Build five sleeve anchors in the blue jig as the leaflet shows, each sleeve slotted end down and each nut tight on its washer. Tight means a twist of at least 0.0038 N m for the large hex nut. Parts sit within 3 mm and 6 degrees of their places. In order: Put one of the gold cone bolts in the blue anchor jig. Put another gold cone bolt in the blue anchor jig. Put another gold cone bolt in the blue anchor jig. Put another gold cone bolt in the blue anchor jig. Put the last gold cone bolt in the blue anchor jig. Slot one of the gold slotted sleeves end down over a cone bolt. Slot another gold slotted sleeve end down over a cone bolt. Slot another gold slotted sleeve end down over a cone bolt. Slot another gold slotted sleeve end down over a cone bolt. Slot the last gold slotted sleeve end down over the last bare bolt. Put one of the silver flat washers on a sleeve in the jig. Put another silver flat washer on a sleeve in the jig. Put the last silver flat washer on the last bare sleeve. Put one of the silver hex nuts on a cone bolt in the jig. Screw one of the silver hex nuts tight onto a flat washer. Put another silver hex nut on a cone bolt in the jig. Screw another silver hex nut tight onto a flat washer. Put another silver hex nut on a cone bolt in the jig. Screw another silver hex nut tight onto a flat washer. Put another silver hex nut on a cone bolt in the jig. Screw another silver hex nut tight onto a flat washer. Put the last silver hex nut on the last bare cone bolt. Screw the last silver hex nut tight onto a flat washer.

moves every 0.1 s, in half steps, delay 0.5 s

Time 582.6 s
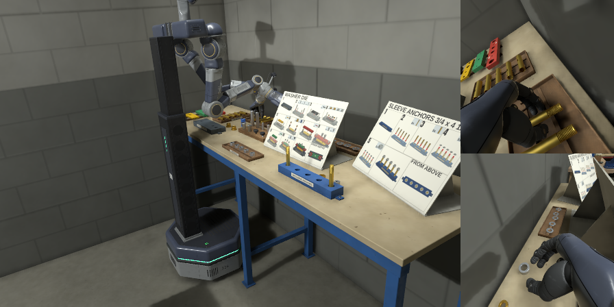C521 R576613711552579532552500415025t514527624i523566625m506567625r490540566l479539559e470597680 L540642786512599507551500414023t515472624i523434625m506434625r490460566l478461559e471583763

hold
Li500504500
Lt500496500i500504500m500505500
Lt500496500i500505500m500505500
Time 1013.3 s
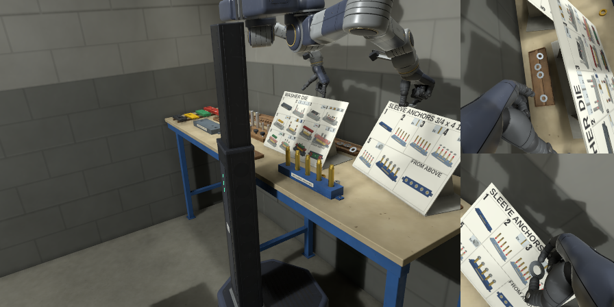C521 R643572515500600500588500548016t517525607i517568608m507545564r490542557l478541552e574497442 L598585659464590525431456558072t515512623i515395624m506456575r490460566l479461559e536495691

L528484506485514479500e502496500
L529484508489510480500e502498500
L525484509492508481500e502498500
L520486508494506483500e502498500
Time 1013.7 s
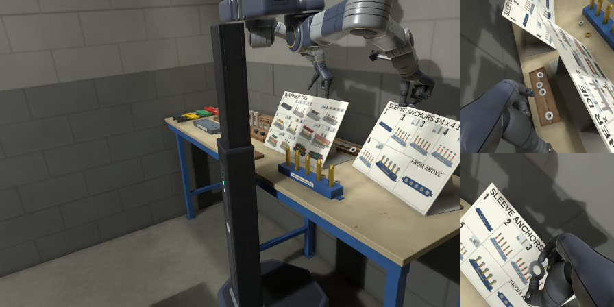C521 R642572515500600500588500548016t517525607i517568608m507545564r490542557l478541552e574497442 L604583658475596512440475576072t515512623i515395624m506456575r490460566l479461559e536494690

L516490507495504487500e502498500
L510494506496502491500
L504496501
hold
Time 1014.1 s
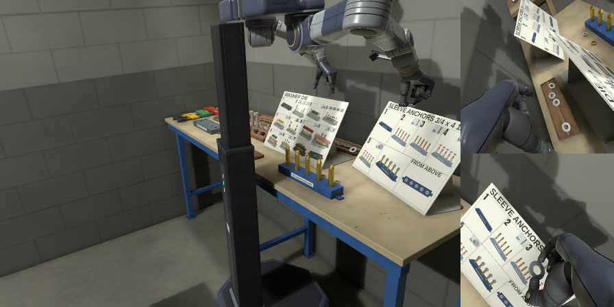C521 R642572515500600500588500548016t517525607i517568608m507545564r490542557l478541552e574497442 L612579659493600503446494584072t515512623i515395624m506456575r490460566l479461559e536493690

hold
hold
hold
hold
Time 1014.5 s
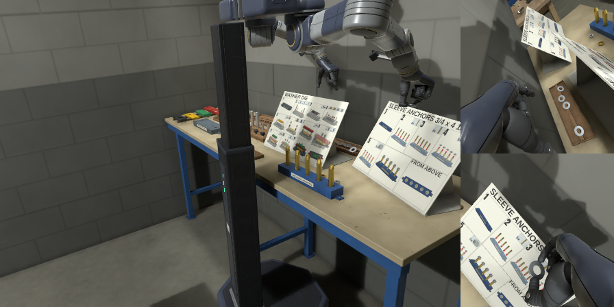C521 R642572515500600500588500548016t517525607i517568608m507545564r490542557l478541552e574497442 L615577660500600500447500585072t515512623i515395624m506456575r490460566l479461559e535493690

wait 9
Rt500502499i501495498
hold
hold
hold
hold
hold
hold
hold
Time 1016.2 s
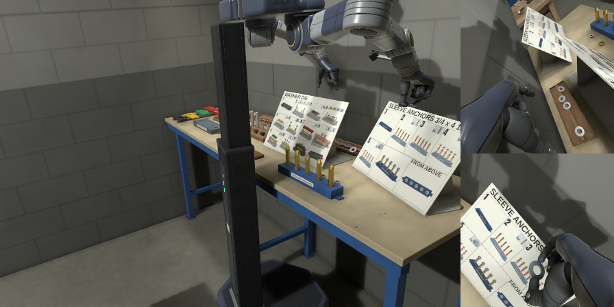C521 R642572515500600500588500548016t517525607i517568608m507545564r490542557l478541552e574497442 L615577660500600500447500585072t515512623i515395624m506456575r490460566l479461559e535493690

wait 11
L496508499t500499500i500501500
L495520497t500496501i500505501
L498538499t500495502i500505502e499544506
L498552499t500492501i500508501
L498564499
L498572499502502500500t500492500i500508500
L498578499t500492500
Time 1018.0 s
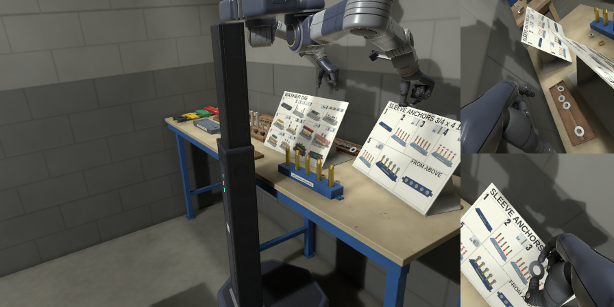C521 R642572515500600500588500548016t517525607i517568608m507545564r490542557l478541552e574497442 L615579660500600500447500585070t515511623i515396624m506456575r490460566l479461559e535493690

L496578499i500505498e514554499
L496574499t500497498i500505496
L498568499t500494493i500505493
L498562499t500492489i500504492e513542493
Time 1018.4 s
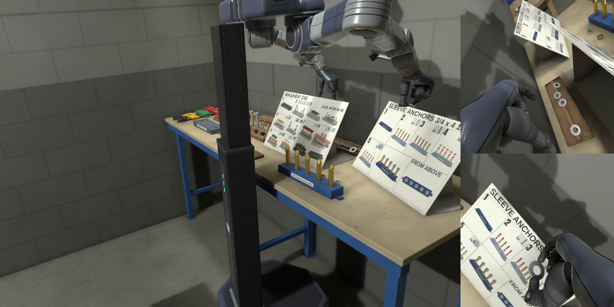C521 R642572515500600500588500548016t517525607i517568608m507545564r490542557l478541552e574498442 L615591660500600500447500585058t515504625i515405625m506456575r490460566l479461559e536504692

L498560499i500507487
L498558500t500496491i500504492
L498556500t500496492i500504493e510540489
L498550500t501495493i501505497
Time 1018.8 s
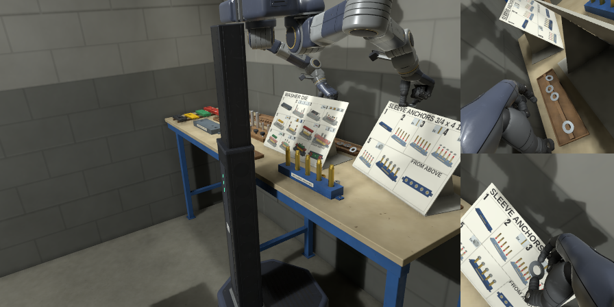C521 R643572515500600500588500548016t517525607i517568608m507545564r490542557l478541552e574498442 L615609660500600500448500585046t515496624i515413622m506456575r490460566l479461559e539516691

L498546499i501505498
L498540499t500498499i500499500
L496536499t500497499i500503499m500500499r500500499l500500499e507524488
L495532497t500498500i500502500r499500500l501500500
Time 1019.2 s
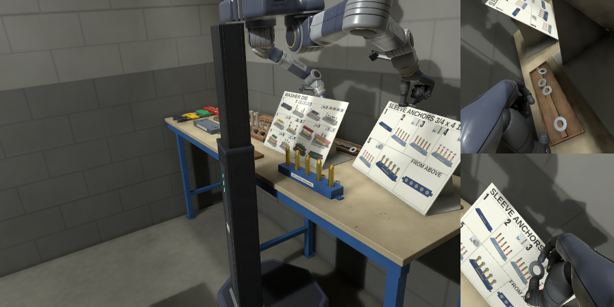C521 R642572515500600500588500548016t517525607i517568608m507545564r490542557l478541552e574498442 L615624660500600500448500585033t516486610i515420609m506456575r490460566l479461559e542528689

L495530497
L495526497t500496499i500504499m501500497r500500498l500499499
L496520499t500499500i500499500m500500501r501500500l500500501
L496514499i500499500m500500501l500500501
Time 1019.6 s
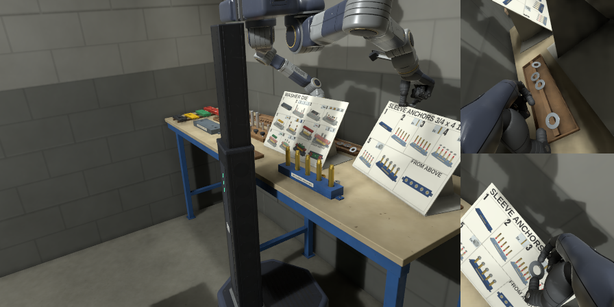C521 R642572515500600500588500548016t517525607i517568608m507545564r490542557l478541552e574498442 L615632660500600500448500585028t516483607i516423608m506456575r490460566l479461559e543534687

L498510499t500502501r500500501
hold
hold
hold
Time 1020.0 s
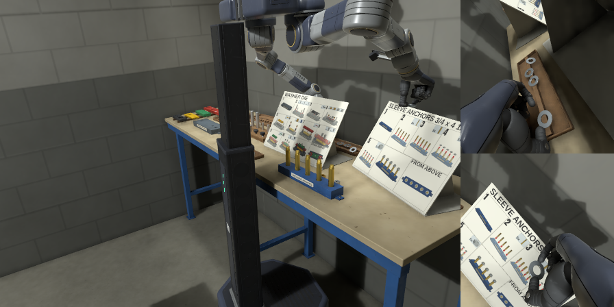C521 R642572515500600500588500548016t517525607i517568608m507545564r490542557l478541552e574497442 L614639659500600500448500585022t516479606i517428607m506456572r490460565l479461559e544539684

hold
L498500500
L498502500
L500504498
L500506500
Ri501494497 L500508500
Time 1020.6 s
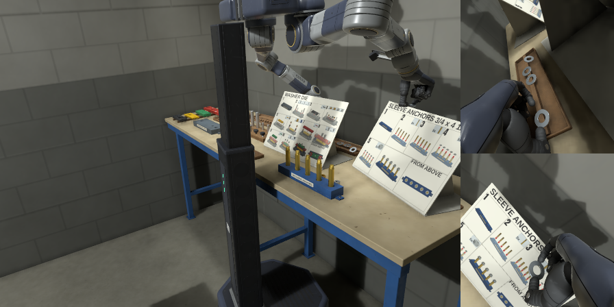C521 R642572515500600500588500548016t517525607i517568608m507545564r490542557l478541552e574497442 L614641659500600500448500585024t516480607i517426607m506456574r490460566l479461560e544541683

L502510500
L501510498
L500508498e508502498
L498506499
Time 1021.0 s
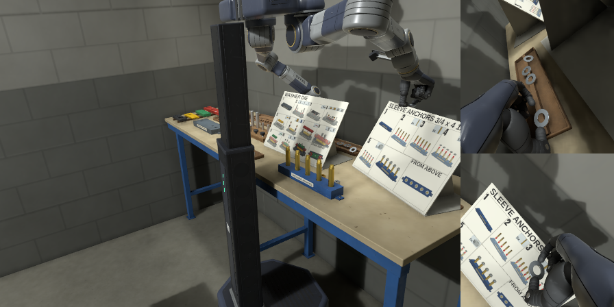C521 R642572515500600500588500548016t517525607i517568608m507545564r490542557l478541552e574497442 L614642659500600500448500585024t516480607i517426607m506456574r490460566l479461560e544542683

L498506500
L498506500
L498504500
L498504500
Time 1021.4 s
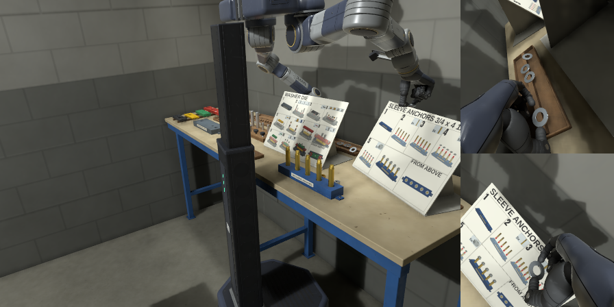C521 R642572515500600500588500548016t517525607i517567607m507545564r490542557l478541552e574497442 L615644659500600500448500585024t516480607i517426607m506456574r490460566l479461560e545544682

Li500500501
hold
hold
Lt501496500i500504501
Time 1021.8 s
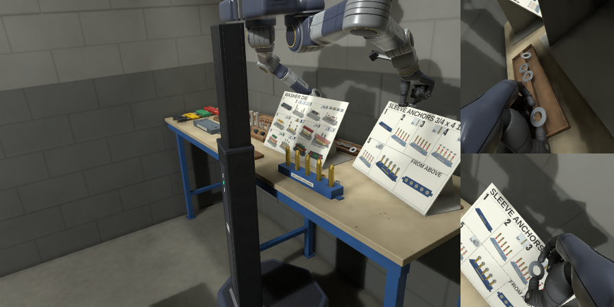C521 R642572515500600500588500548016t517525607i517567607m507545564r490542557l478541552e574497442 L615645659500600500448500585024t516480607i517426607m506456574r490460566l479461560e546544682

hold
Li500504501
Lt500497500i500504501
Lt500497500i500504501
Li500504501
Lt501497500i501505501
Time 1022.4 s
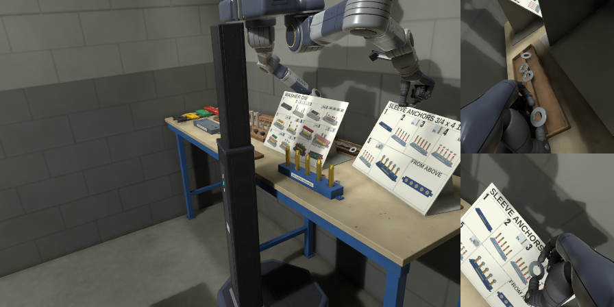C521 R642572515500600500588500548016t517525607i517567607m507545564r490542557l478541552e574497442 L615645659500600500448500585022t517479606i517428607m506456574r490460566l479461560e546545681

Lt500500499i500501500l500500499
Lt500498499i500503499m500500497r500500497l500500497
Ll501500497
L496502501t500496499i500504499m500500497r500500497
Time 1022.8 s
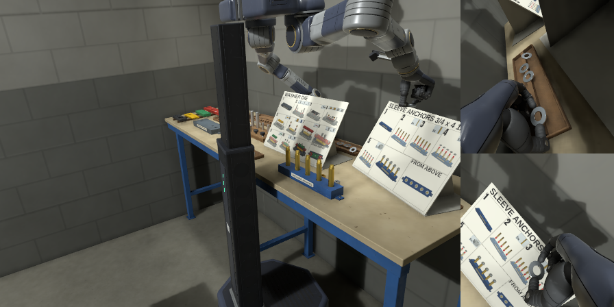C521 R642572515500600500588500548016t517525607i517567607m507545564r490542557l478541552e574497442 L615645659500600500448500585016t517475606i517432607m506456574r490460566l479461560e546545681

Lm500500497r500500497l501499498
L496500501m500500497l500500498
Lm500500497r500500497l500500498
L496498501m500500497r500500497l500500498
L498496500
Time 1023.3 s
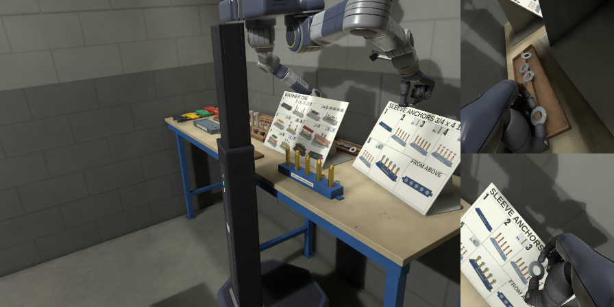C521 R642572515500600500588500548016t517525607i517567607m507545564r490542557l478541552e574497442 L615645659500600500448500585016t517475606i517432607m506456572r490460564l479461557e546545681

L498496500m500500497r500499498l500499498
hold
hold
Lm500499500r499498499l500499499
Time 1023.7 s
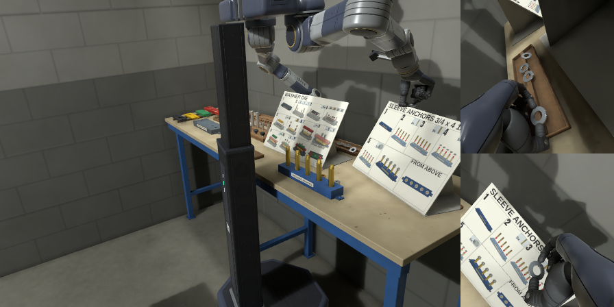C521 R642572515500600500588500548016t517525607i517567607m507545564r490542557l478541552e574497442 L615645659500600500448500585016t517475606i517432607m506456568r490460561l479461555e546545682

hold
Lt500498499
Lt500499499i500503499m500500501r500500501l500500501
Rt499503498i501495498 Lm500501502r500501502l501501502
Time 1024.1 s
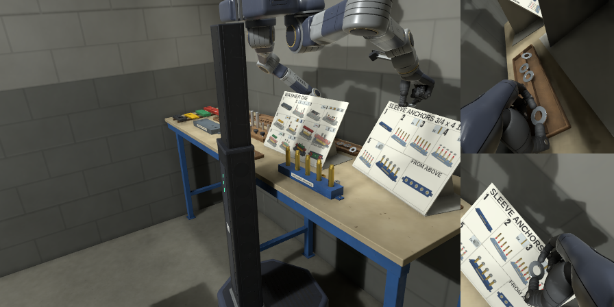C521 R642572515500600500588500548016t517525607i517567607m507545564r490542557l478541552e574497442 L615645659500600500448500585016t517475607i517432608m506456564r490458557l478459552e546544682

L498496499r500501502
Lm500501502r500501502l501501502
L498496500
L498494500
L498492500
L498492500
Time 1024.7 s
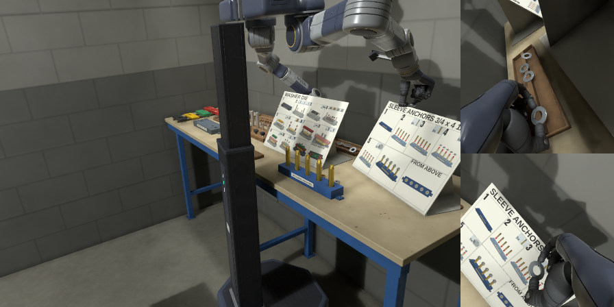C521 R642572515500600500588500548016t517525607i518567607m507545564r490542557l478541552e574497442 L615645659500600500448500585016t517475606i517432608m506456566r490458559l479459553e546544682

L498492500
hold
hold
L500498498
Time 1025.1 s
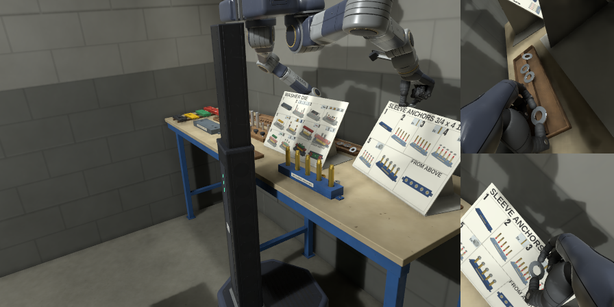C521 R642572515500600500588500548016t517525607i518567607m507545564r490542557l478541552e574497442 L615644659500600500448500585015t517475606i517432608m506457567r490459560l479460555e545544682

hold
hold
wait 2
Le483522490
Le471538482
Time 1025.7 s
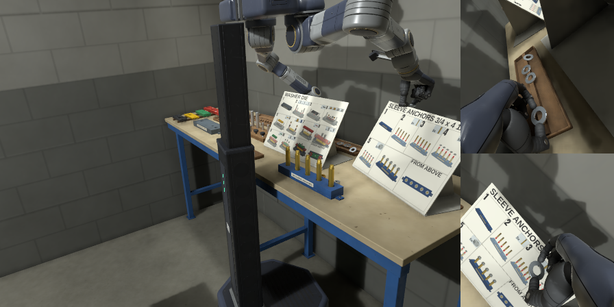C521 R642572515500600500588500548016t517525607i518567607m507545564r490542557l478541552e574497442 L615643659500600500448500585015t517475606i517432608m506457567r490459560l479460555e545543683

Le473540480
Le478538476
Le480540474
Le483540471
Le484540467
Le487538464
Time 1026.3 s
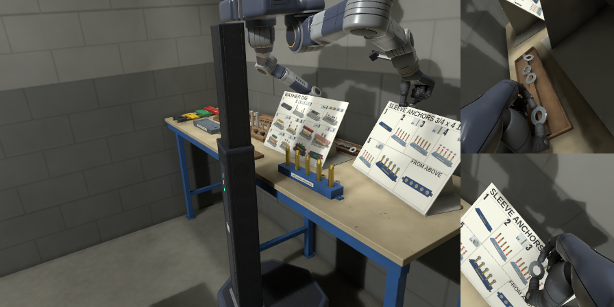C521 R643572515500600500588500548016t517525607i518567607m507545564r490542557l478541552e574497442 L615643659500600500448500585015t517475606i517432608m506457567r490459560l479460555e542547681

Le491538463
L497502495500500500500e495538460
Le498540457
Rt500503498i500496499 Le502538456
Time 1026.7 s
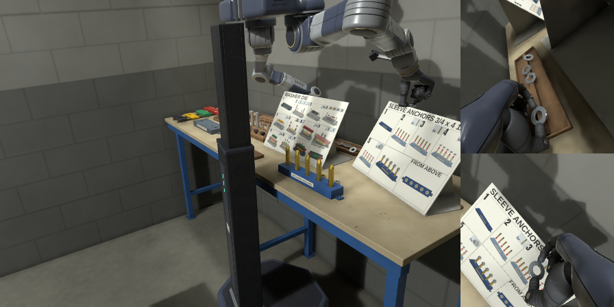C521 R642572515500600500588500548016t517525607i518567607m507545564r490542557l478541552e574497442 L615643659500600500448500585015t517475606i517432608m506457567r490459560l479460555e537556675

L497508488e503534460
L497506486
L504504501500500500500e498492511
R505500503
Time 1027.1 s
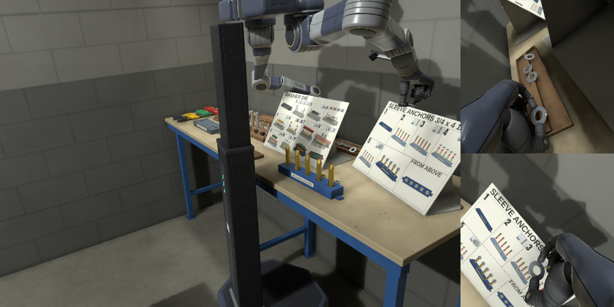C521 R642572515500600500588500548016t517525607i518567607m507545564r490542557l478541552e574497442 L615642661501600501447499585015t517475606i517432608m506457567r490459560l479460555e534566665

hold
hold
hold
L501496506500500500500
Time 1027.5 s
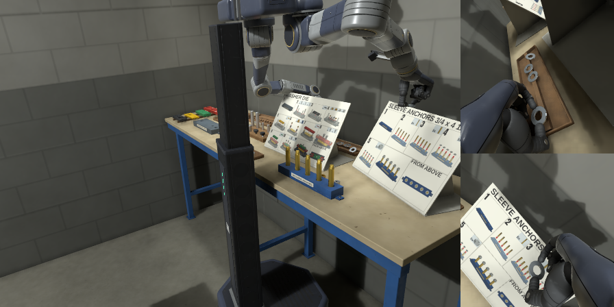C521 R642572515500600500588500548016t517525607i517568608m507545564r490542557l478541552e574498442 L615641661502600502447499585015t517475606i517432608m506457567r490459560l479460555e535569661

L504490507
L502488508
L499492506
hold
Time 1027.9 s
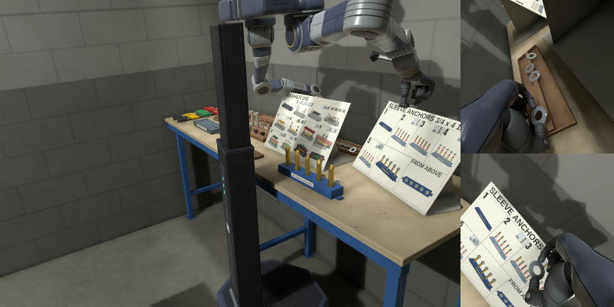C521 R642572514500600500588500548016t517525607i517568608m507545564r490542557l478541552e574498442 L616640661502600503447499585015t517475606i517432608m506457567r490459560l479460555e535568663

hold
hold
hold
L499500502e500492510
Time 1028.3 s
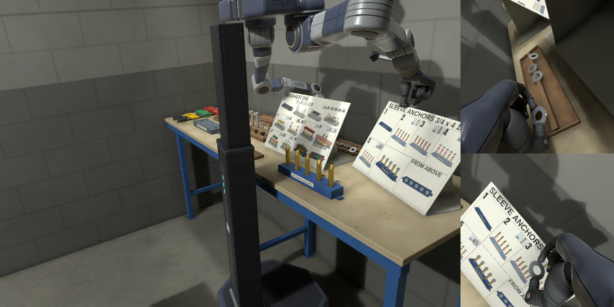C521 R643572514500600500588500548016t517525607i517568608m507545564r490542557l478541552e574498442 L617638662502600503448498585015t517475606i517432608m506457567r490459560l479460555e535567664

Le499476529
L497500503e499462541
Le504454544
Le510452543
